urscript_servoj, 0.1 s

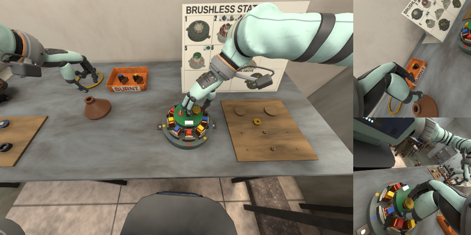R joints 111 62 -80 111 150 -70 -30, 430 -40 946, 1 0 -100, -40 92 -1, 31, tips 13 18 104, 20 61 105, 5 61 105. L joints 120 106 -85 132 112 -74 61, 466 272 1002, 0 0 -100, -97 26 0, 16, tips 13 -19 104, 13 -59 105, 6 -36 62. Torso joints 138. Base. Head 3 41. Camera 215 5 1231, 54 4 -84, 6 -100 -2
servoj([1.9411, 1.0758, -1.3910, 1.9300, 2.6227, -1.2211, -0.5199]) # right
rq_move(158) # right
set_thumb([0.013, 0.018, 0.104]) # right
set_index([0.020, 0.061, 0.105]) # right
set_middle([0.005, 0.061, 0.105]) # right
servoj([2.0970, 1.8541, -1.4824, 2.2958, 1.9566, -1.2857, 1.0672]) # left
rq_move(204) # left
set_thumb([0.013, -0.019, 0.104]) # left
set_index([0.013, -0.059, 0.105]) # left
set_middle([0.006, -0.036, 0.062]) # left
set_torso([0.138])
set_base([0.000, 0.000, 0.0000])
set_head([0.0586, 0.7213])

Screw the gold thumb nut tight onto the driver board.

servoj([1.9255, 0.9737, -1.3676, 1.7943, 2.8211, -1.4816, -0.7574]) # right
set_thumb([0.012, 0.018, 0.104]) # right
servoj([2.0968, 1.8554, -1.4826, 2.2976, 1.9567, -1.2851, 1.0674]) # left
set_thumb([0.014, -0.019, 0.104]) # left
set_middle([0.005, -0.037, 0.062]) # left
set_base([0.000, 0.000, 0.0001])
set_head([0.0589, 0.7225])
